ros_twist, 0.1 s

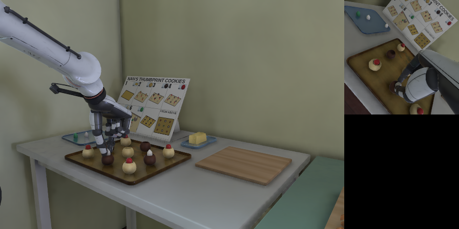R 512 107 59, -3 -1 -100, 97 22 -3, 2, tips 22 50 176, 23 82 178, 10 64 89, -15 61 80, -31 59 73. Base. Camera -85 -568 343, 81 56 -19, 57 -82 -1

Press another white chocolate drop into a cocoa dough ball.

twist: {linear: {x: -0.001, y: 0.003, z: -0.026}, angular: {x: 0.00, y: 0.00, z: 0.00}}
gripper: {position: 0.000}
thumb: {thumb_x: 0.000, thumb_y: 0.000, thumb_z: 0.000}
index: {index_x: 0.000, index_y: 0.000, index_z: 0.000}
middle: {middle_x: 0.000, middle_y: 0.000, middle_z: 0.000}
ring: {ring_x: 0.000, ring_y: 0.000, ring_z: 0.000}
little: {little_x: 0.000, little_y: 0.000, little_z: 0.000}
cmd_vel: {linear: {x: 0.000, y: 0.000}, angular: {z: 0.00}}
